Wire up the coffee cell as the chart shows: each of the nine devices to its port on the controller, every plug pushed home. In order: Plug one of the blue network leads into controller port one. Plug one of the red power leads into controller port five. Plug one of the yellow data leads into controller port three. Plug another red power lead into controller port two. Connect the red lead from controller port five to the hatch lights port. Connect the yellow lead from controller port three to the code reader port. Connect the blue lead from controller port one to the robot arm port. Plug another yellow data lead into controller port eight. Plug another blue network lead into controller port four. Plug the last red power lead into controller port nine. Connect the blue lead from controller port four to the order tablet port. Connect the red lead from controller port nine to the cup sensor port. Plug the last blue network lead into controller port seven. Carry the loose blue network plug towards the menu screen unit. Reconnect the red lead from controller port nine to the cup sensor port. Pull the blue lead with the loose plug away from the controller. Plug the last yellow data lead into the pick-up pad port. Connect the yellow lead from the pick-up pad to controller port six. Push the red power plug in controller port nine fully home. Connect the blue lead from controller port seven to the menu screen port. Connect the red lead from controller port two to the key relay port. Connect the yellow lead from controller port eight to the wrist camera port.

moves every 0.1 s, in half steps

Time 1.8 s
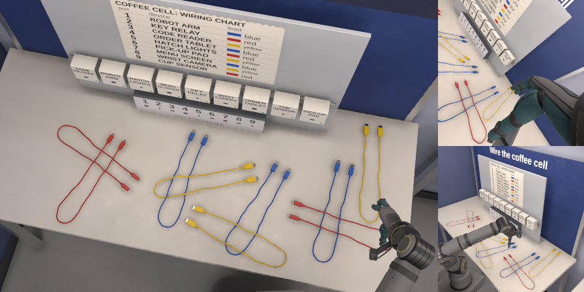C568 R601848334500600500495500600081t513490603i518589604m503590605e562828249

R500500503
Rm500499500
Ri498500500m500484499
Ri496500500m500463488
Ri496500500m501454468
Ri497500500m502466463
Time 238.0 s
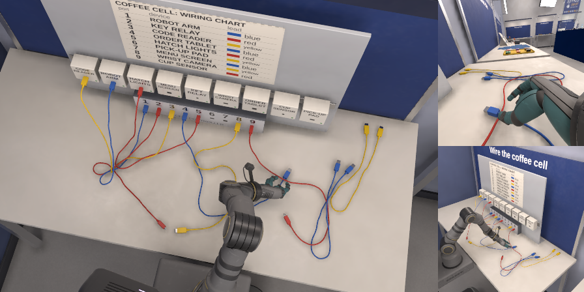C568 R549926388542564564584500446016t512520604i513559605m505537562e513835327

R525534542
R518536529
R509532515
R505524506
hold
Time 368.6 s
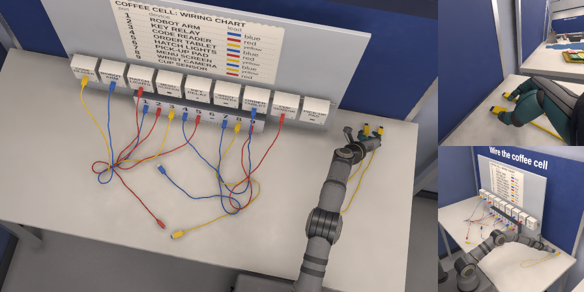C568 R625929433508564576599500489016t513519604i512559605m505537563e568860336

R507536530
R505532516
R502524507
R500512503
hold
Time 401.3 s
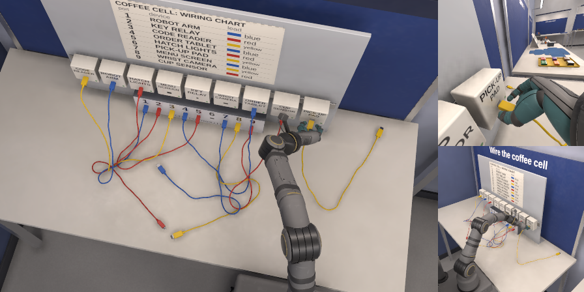C568 R570890422517564575597504475015t513520604i513559606m505536560e548835319

R497502490499492494500
R499500492
R500500493500496497500m500501501
R502500497
hold
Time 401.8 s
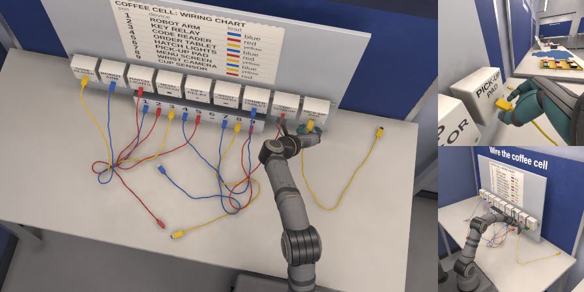C568 R569891421516564575598501479015t513520604i513558606m505536562e548833318

hold
R500498500t500502501i500496500
Rt500504501i500494500
Rt500504500i500494500
R501500498t499506500i500494500
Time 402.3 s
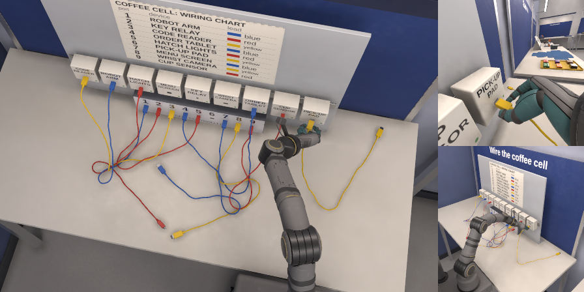C568 R569890421516564575598501479009t513524605i513553606m505537562e548833318

Rt500506500i501494500
Rt500501499i501497499
Rt500507498i501491497m500500499
Rt501514495i502485494m500500497
Rt501519493i503481492
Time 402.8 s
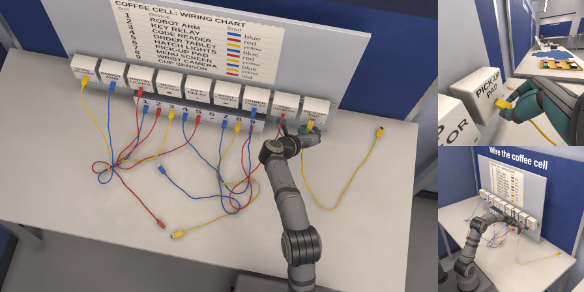C568 R569891420516564575598501479005t513526604i513550605m505537560e548833318

Rm500500497
R501498498m500500497
R504496498i503481492
R507494498m500500497
hold
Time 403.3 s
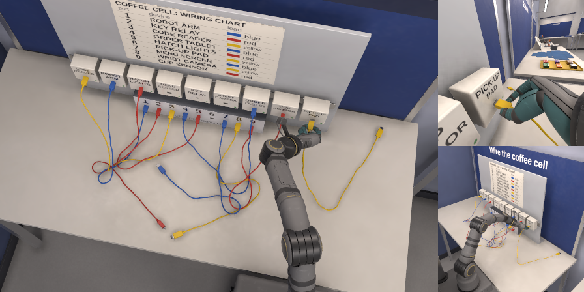C568 R570890420516564575598501479005t513526604i513550605m506537556e548833317

hold
Rt502517494m500500498
hold
hold
R500500500500504503500t503521492i504478490m500501499
R497500500501508506500t504526489i505473486m500501499
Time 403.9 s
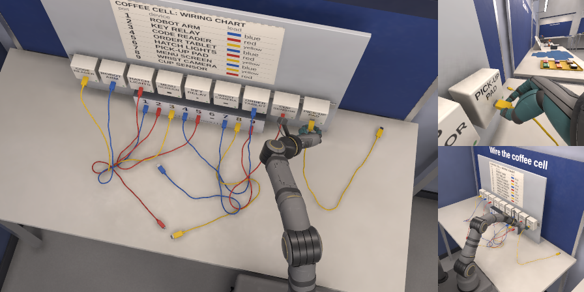C568 R570890420516564575598501479005t512526604i513550605m506537554e548833317

R499500504501508506500t504527488
R500500507i506472485
R501500511
R502500514t505527488
R505502516502500501500
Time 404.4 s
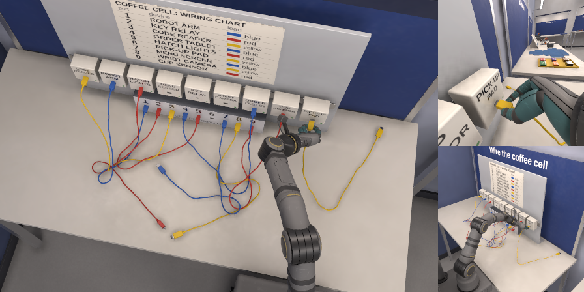C568 R569890421517564574597503475005t511527604i513550605m506538553e548834319

R504502518
R504502518
hold
Rt509526489i506472486
hold
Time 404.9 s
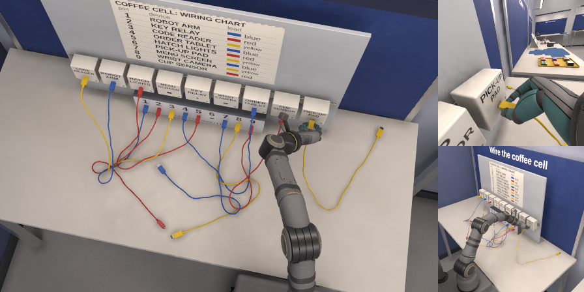C568 R570890423517564575597504474004t512527604i513550605m506538553e548835320

hold
hold
R502498507500494500500t506528487i506471485
R502498507500490503500
R504498508500490503500t506529486i506470484
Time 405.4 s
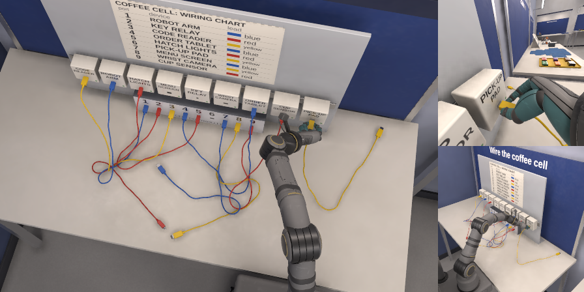C568 R570890422516564575597504477005t512527604i513550605m506538553e549835319

R504500511
hold
R501500511
hold
hold
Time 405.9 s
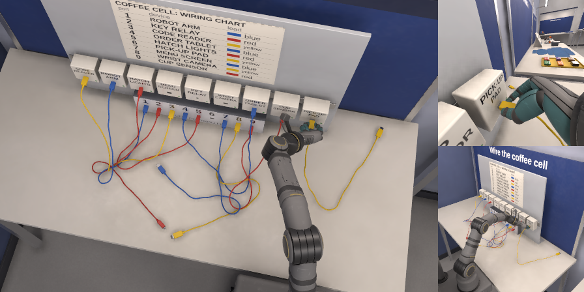C568 R570890423513564575598504479004t511528604i513550605m506538553e549834319

hold
hold
R500500510500500500500
R500500513500502500500t508528487
R500502513
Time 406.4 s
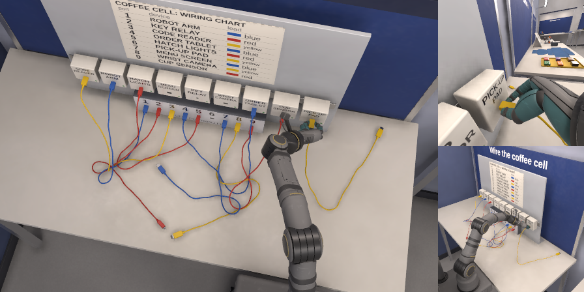C568 R571889423514564575597504478004t512527604i513550606m506538553e549835319

R500502513
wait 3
R500500507t504515495i503484494
R501500506t501500500i500499500
R500502503t500499500i500501500
R500502500t500498500i499501500
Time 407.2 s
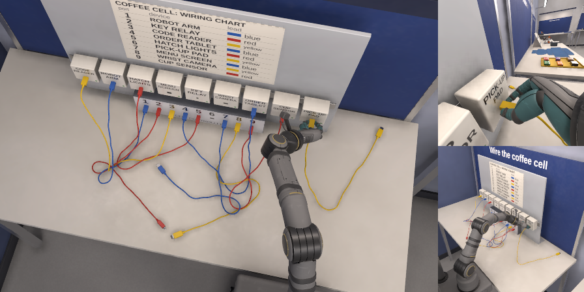C568 R570889424514564575597504478007t512526604i513553606m506538553e549835320

R499502489t500498500i500501500
R496500479t500497500i500501500
R496498472t501494500i500506499m500499503
R496496472t501495500i500507498
R498498476i500504499m500499506
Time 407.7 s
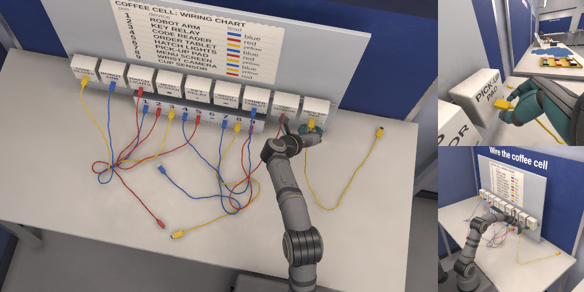C568 R570890420514564575597504478014t512521604i513558605m506537555e549832317

R498498483i500501500m500500505
Rm500500505
hold
hold
hold
R505484476501500498500t500496500i500503500
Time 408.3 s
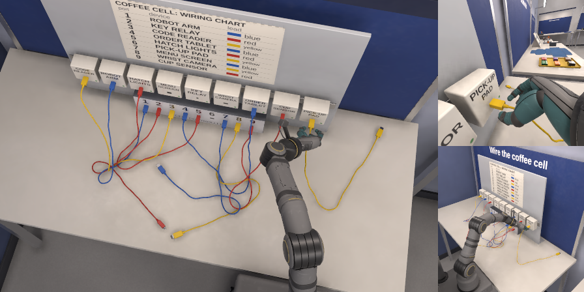C568 R569889418514564575597504478016t512520604i513559605m506537562e549831315

R514474458
R548486454504496498500i500503500m499500501
R586512467504494498500
R611540487505492496500
R620554501505492496500
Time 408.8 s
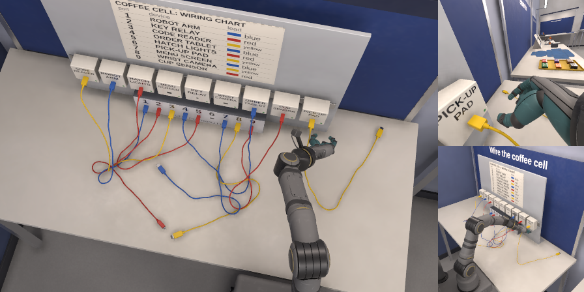C568 R581889411513562577598503481021t512516604i513563605m505537562e552827308

R620560509507492498500
R618562510507492498500
R618562510507492498500
R618564510507490498500
R618562510507490498500
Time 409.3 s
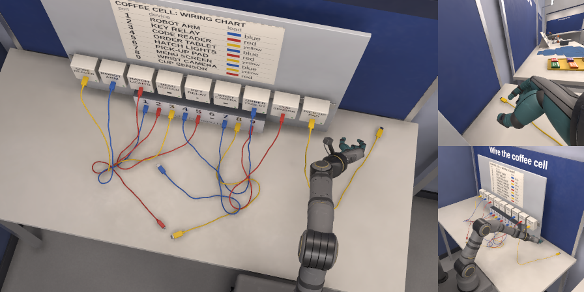C568 R606902414509558581599502487022t512516604i513563605m505537562e559832316

R620564511507490498500
R618564510507492498500
R614568512507492498500
R599570516507494498500
R579572518505494496500
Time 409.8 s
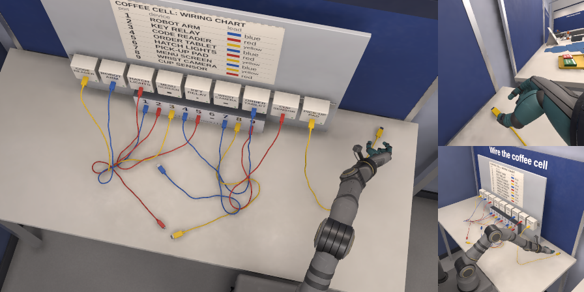C568 R630916417505554584600500493022t512516604i513563605m505537562e572844324

R549562518504496498500
R526548515
R510526510
R504512505
hold
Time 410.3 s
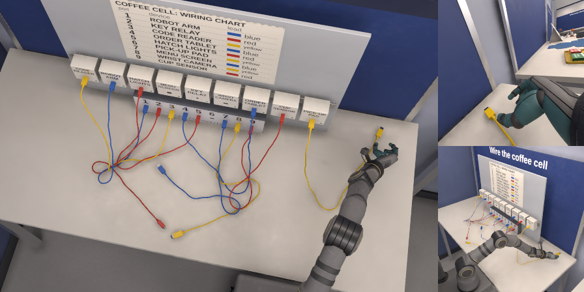C568 R636926419504553585600500495022t512516604i513563605m505537562e578852328

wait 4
R499498502
hold
hold
hold
R500504520
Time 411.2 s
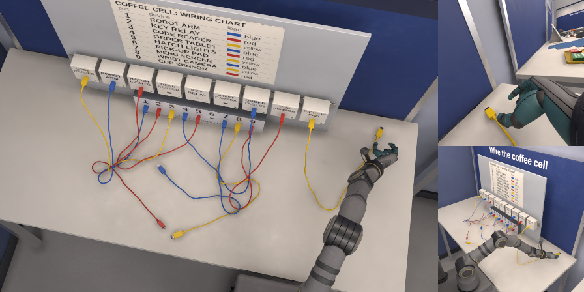C568 R636926420504553585600500495022t512516604i513563605m505537562e578853328

R501508541500502500500
R502516560
R503524565
R501532554502502501500
R501536538
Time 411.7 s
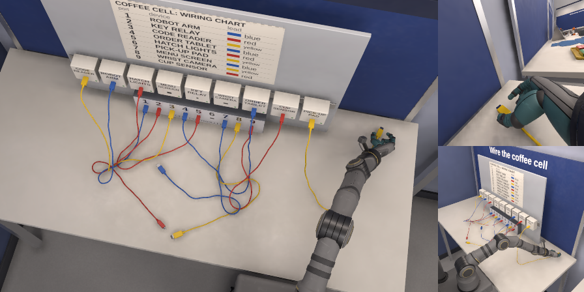C568 R636930431505553585600500494022t512516604i513563605m505537562e576863334

R500532520
R500524510
R500514503
hold
hold
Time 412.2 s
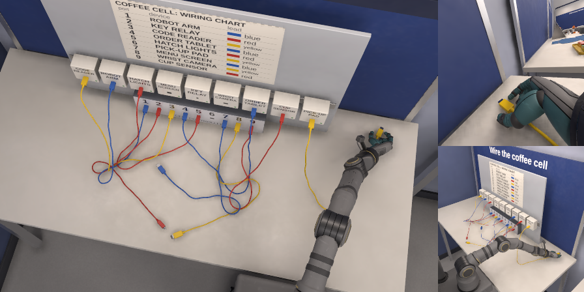C568 R636935433505553585600500494022t512516604i513563605m505537562e576869336

hold
R500500500t501502500i500498500
Rt501504500i500496500
Ri500496500
Rt500503500i500496500
Rt500503500i500496500
Ri500496500
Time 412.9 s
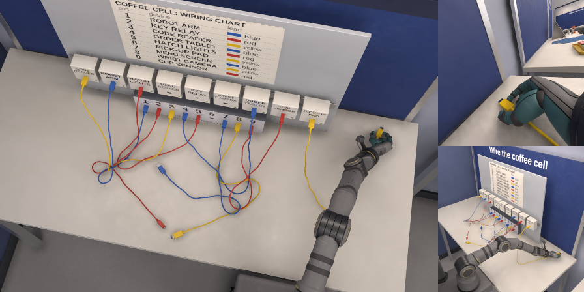C568 R636935433505553585600500494014t513521604i513557605m505537562e576870336

Rt500503501i500496500
Ri500496500
Rt500503500i500495500
Rt499505500i500495500
Rt499503500
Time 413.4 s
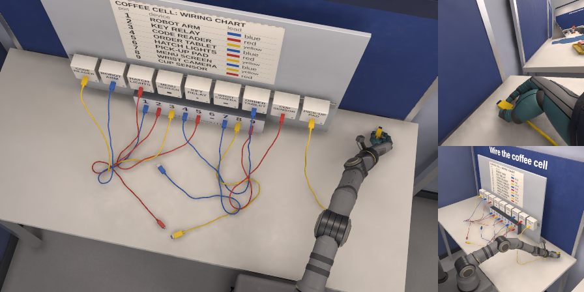C568 R636935433505552585600500494009t513524605i513553606m505537562e576870336

Rt500506498i501495498m500500499
Rt501512496i502489496m501500497
Rt501516494i502486494
Rt501514496m500500497
Rt501514496i502486495m500500497
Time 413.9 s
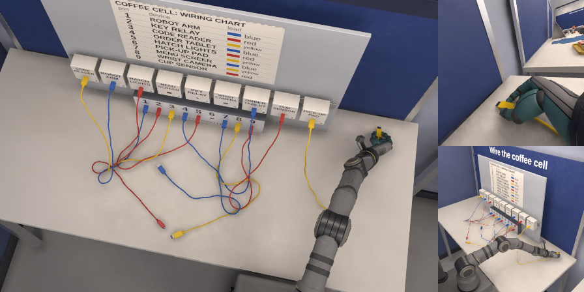C568 R636935433505553585600500494005t513526604i513551605m505537559e576870336

hold
Rm500500497
hold
hold
R497474488m500500498
R492448471498502499500
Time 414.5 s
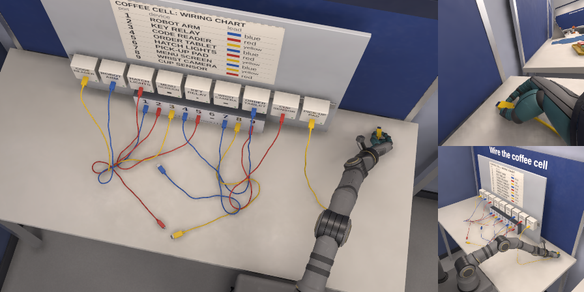C568 R636933432505553585600500493005t513526604i513551605m505537555e576869336

R477434442
R456442416497504500500t502512496i502487495m500501498
R438462397499504502500t502514496i502486495
R426480390500506500500
R421494386500506500500
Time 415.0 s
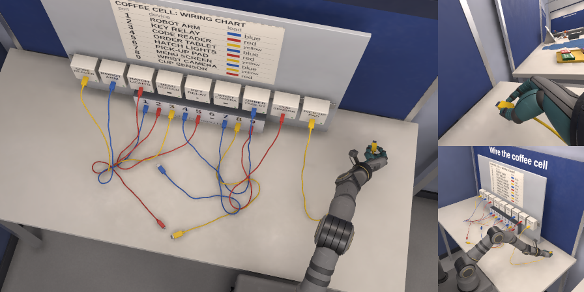C568 R625923413509553584600500490006t513526604i513551605m506538553e572847327

R420500388
R421504386499504502500
R424504391499504502500
R437504408500506500500
R454502432
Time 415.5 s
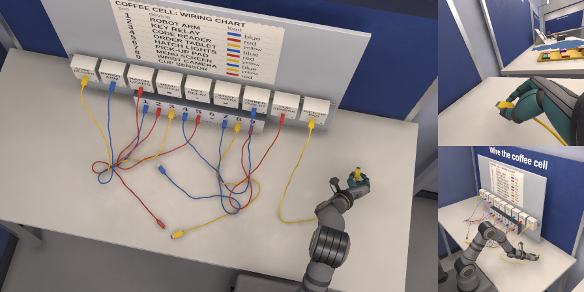C568 R610924391511553584599500487006t513527604i513551605m506538553e566835317

R472502461
hold
Rt501509497i502490496
Rt501505499i501494498
hold
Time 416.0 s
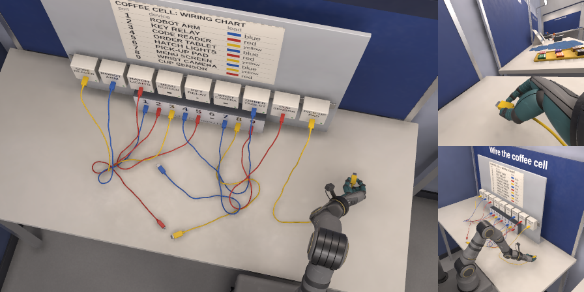C568 R608924388512553584599500486007t513526604i513551605m506538553e564833316

Rm500500501
B498500500
B488500500
B473500500
R499496494500500500500 B459501501
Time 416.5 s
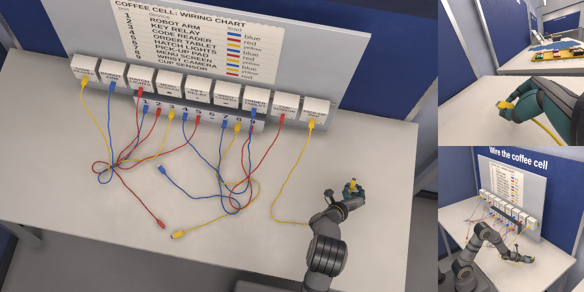C568 R606924381512553584599500486007t513525605i513551605m506538553e563833310

B449501501
R500498497 B443501501
B443501500
B449501500
B460500501
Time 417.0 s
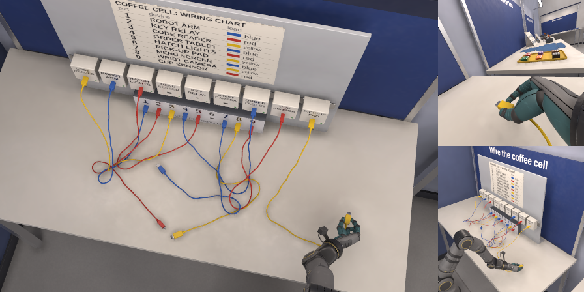C568 R599924352512553584599500486007t513525605i513551605m506538553e557833283

B474500501
hold
hold
hold
hold
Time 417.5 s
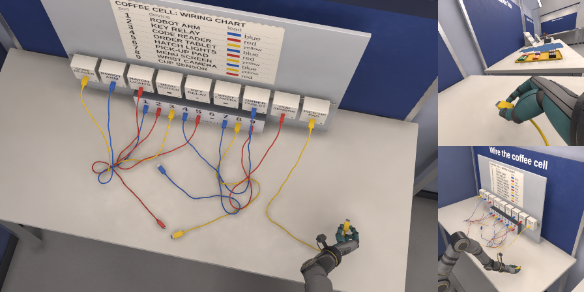C568 R598924349512553584599500486007t513525605i513551605m506538553e555833276

hold
hold
R499500504
R495500524500502500500
R487502550
R478502581500504500500
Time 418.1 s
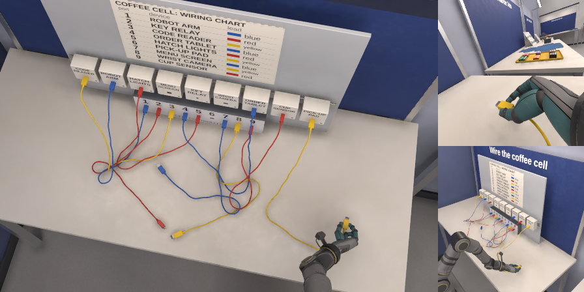C568 R598924352512553584599500486007t513525605i513551605m506538553e555834278

R471504604500506500500
R468504614500508500500
R467506618t500507498i501493498
R468512614502506501500t500509497i501492497
R471520604t501510497i502490497
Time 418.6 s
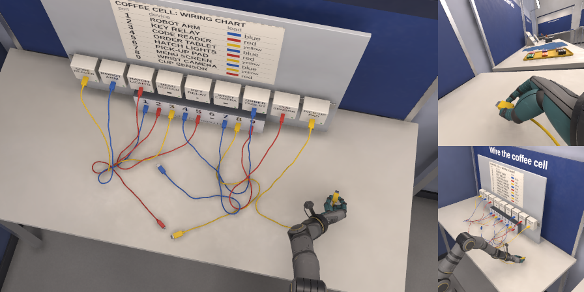C568 R591925376516553583598500481006t513526604i513551605m506538553e551844289

R477532579500504500500t501512496i502489496m500500499
R484540553500504500500t501513496i502487496
R492540530t502514495i502486495
R497532513t502511497i502488496
R500518503t501506498i501492498
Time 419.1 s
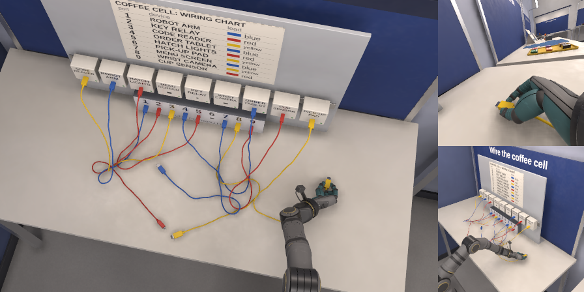C568 R588933387518553583598500478006t513527604i513551605m506538553e550856297

Rt501505499i501494498
Rt500505499m500500501
hold
hold
Rt500503499i500497499
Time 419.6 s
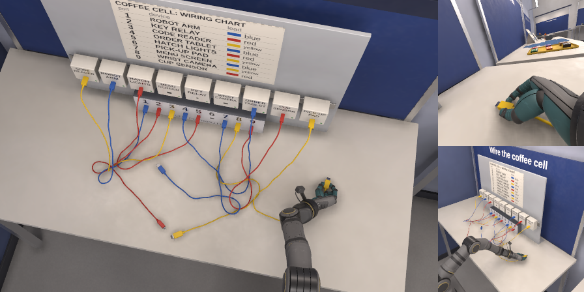C568 R588934387518553583598500479007t513525604i514551605m506538553e550857297

Rt501500500i500500501m500500499
Rt500499500i500501500
Rt500498500i500501500
Rt500498500i500502499
R500500500t500497500i500503500
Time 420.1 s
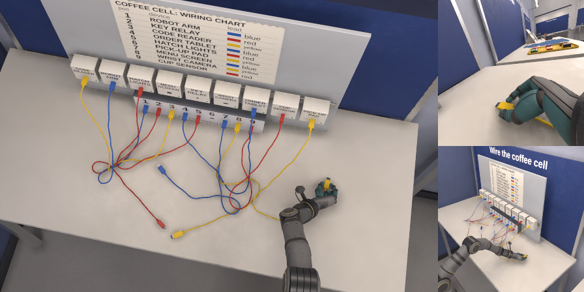C568 R588934387518553583598500479010t513523604i513553605m506538552e550857297

Rt500497500i500504500m500500502
Ri500504500m500499505
hold
Ri499502500m500500505
R503488500m500500505
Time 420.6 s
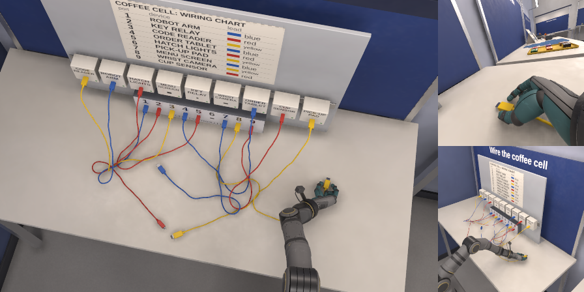C568 R588934387518553583598500479015t513520604i513558605m506537558e550857297

R503470500
R501456498500498500500
R501456498m500500501
R501466498
Rm500500501
